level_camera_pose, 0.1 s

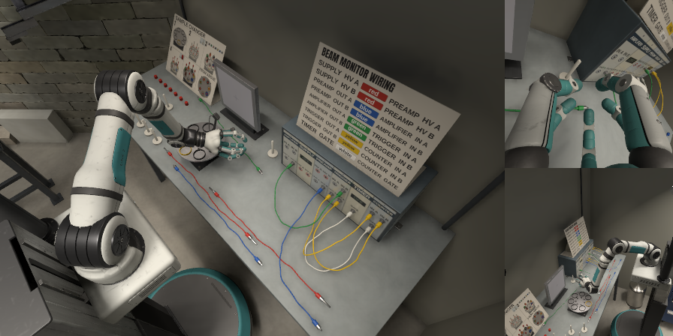R -106 937 756, 94 33 4, -4 26 -97, 42, tips 0 -29 147, 28 -9 147, 17 24 147, -17 24 147, -27 -9 147. Base. Camera 1064, -6 82 56, 100 7 0
R474734439594533504496526403042t500500500i500500500m500500500r500500500l500500500 B500500500

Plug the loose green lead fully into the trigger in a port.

R473737439593537491480528406042l501501500
